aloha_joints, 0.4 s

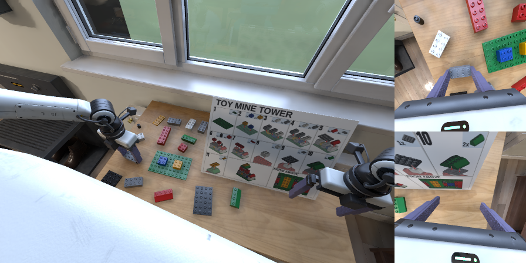R joints 66 59 -86 112 -108 79 -126, 399 -271 67, 0 0 -100, 0 -100 0, 128. L joints 88 79 -125 113 -107 57 37, 332 399 19, 0 0 -100, -4 -100 0, 63. Torso joints 399. Base. Head 22 52. Camera 140 28 596, 57 23 -79, 38 -93 0
[1.544, 1.370, -2.178, 1.972, -1.860, 0.999, 0.652, 0.49, 1.148, 1.037, -1.500, 1.956, -1.882, 1.380, -2.201, 1.00, 0.399, 0.000, 0.000, 0.000, 0.385, 0.909]

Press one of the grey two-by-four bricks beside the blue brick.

[1.575, 1.399, -2.154, 2.010, -1.845, 1.055, 0.619, 0.40, 1.148, 1.037, -1.500, 1.956, -1.882, 1.380, -2.201, 1.00, 0.399, 0.000, 0.000, 0.000, 0.384, 0.909]
